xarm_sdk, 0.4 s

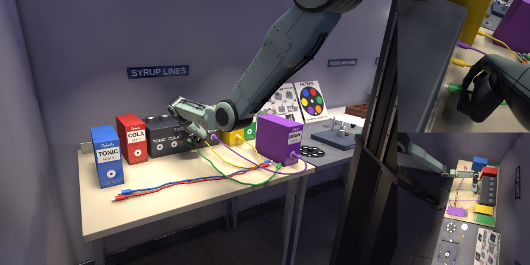R 509 -491 892, 29 -15 -95, -84 -52 -17, 0, tips 21 43 128, 26 65 131, 8 55 75, -14 52 67. Base. Camera 193 595 1364, 24 -91 -33, -97 -25 -1
arm.set_servo_cartesian([509.0, -490.7, 891.7, -169.9, -16.0, -60.8])
arm.set_gripper_position(0)
arm.move_thumb(20.6, 43.5, 128.2)
arm.move_index(26.2, 65.2, 131.0)
arm.move_middle(8.1, 54.6, 75.2)
arm.move_ring(-13.5, 52.2, 67.3)
base.move(0.0, 0.0, 0.0)

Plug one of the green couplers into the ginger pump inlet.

arm.set_servo_cartesian([516.1, -497.8, 895.0, -169.9, -17.6, -61.1])
arm.move_thumb(24.6, 63.5, 117.2)
arm.move_index(29.2, 45.2, 118.0)
arm.move_ring(-13.5, 52.1, 67.4)
base.move(0.1, 0.0, 0.0)
